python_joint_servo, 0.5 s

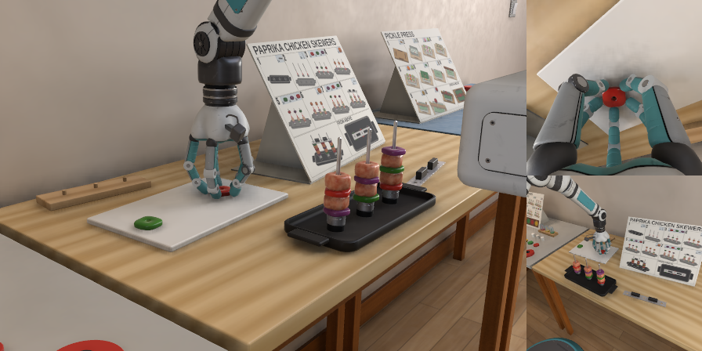R joints 7 58 78 0 44 -13, 686 -73 25, 0 0 -100, 99 10 0, 40, tips 0 -27 147, 26 -9 147, 16 23 147, -17 23 147, -26 -9 147. Torso joints 780. Base. Camera 17 628 334, 61 -74 -29, -77 -63 0
arm.servo_j([0.119, 1.009, 1.366, 0.005, 0.764, -0.226])
arm.gripper.move(0.040)
arm.move_thumb(0.000, -0.027, 0.147)
arm.move_index(0.026, -0.009, 0.147)
arm.move_middle(0.016, 0.023, 0.147)
arm.move_ring(-0.017, 0.023, 0.147)
arm.move_little(-0.026, -0.009, 0.147)
torso.move(0.780)
base.move(0.000, 0.000, 0.000)

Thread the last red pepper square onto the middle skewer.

arm.servo_j([0.119, 1.010, 1.365, 0.005, 0.764, -0.225])
arm.gripper.move(0.018)
arm.move_thumb(0.000, -0.018, 0.144)
arm.move_index(0.015, -0.004, 0.143)
arm.move_middle(0.009, 0.013, 0.143)
arm.move_ring(-0.010, 0.013, 0.143)
arm.move_little(-0.015, -0.005, 0.143)
